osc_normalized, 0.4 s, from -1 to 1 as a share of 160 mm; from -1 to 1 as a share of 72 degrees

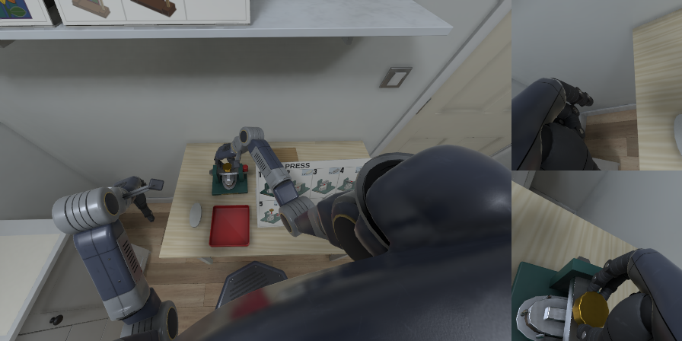R 560 -128 123, 1 -1 -100, 67 74 0, 33, tips 16 23 124, 23 71 125, 6 71 125, -9 41 57, -21 41 51. L 442 156 281, 0 0 -100, -100 0 0, 72, tips 15 12 123, 16 -106 124, 6 -43 74, -10 -40 66, -21 -39 60. Base. Head -27 57. Camera 96 -33 788, 49 -25 -84, -46 -89 0

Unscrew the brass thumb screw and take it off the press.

[-0.004, -0.003, 0.001, 0.004, 0.001, 0.599, 0.61, 0.000, 0.000, 0.000, 0.000, 0.000, 0.000, 0.000, 0.000, 0.000, -0.003, 0.008, -0.006, -0.002, 0.006, -0.007, 0.000, 0.000, 0.000, 0.000, 0.000, 0.000, -0.50, 0.000, 0.000, 0.000, 0.000, 0.000, 0.000, 0.000, 0.000, 0.000, 0.000, 0.000, 0.000, 0.000, 0.000, 0.000, 0.000, 0.000, 0.000, 0.000, 0.000]
